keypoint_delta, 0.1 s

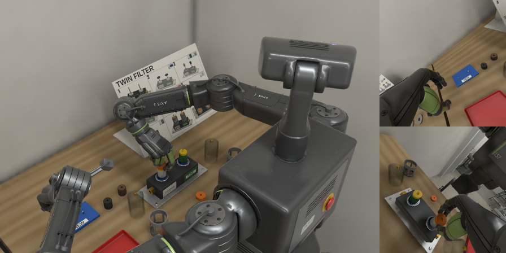R -87 920 963, 0 100 1, 90 0 -44, 25, tips 14 27 124, 25 66 125, 6 67 125, -10 43 56, -22 42 51. L -312 838 696, -1 100 0, 72 1 -69, 35, tips 15 -22 124, 24 -72 125, 7 -72 126, -10 -40 66, -21 -39 60. Base. Camera 1862, 0 62 78, 100 -1 0

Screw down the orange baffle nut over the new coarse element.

R500501501522500503477501494t503520494i498490497m500490496r500500500l501499501 L500501500503499497496499503t500500500i500500500r500500500l500500499 B500500500
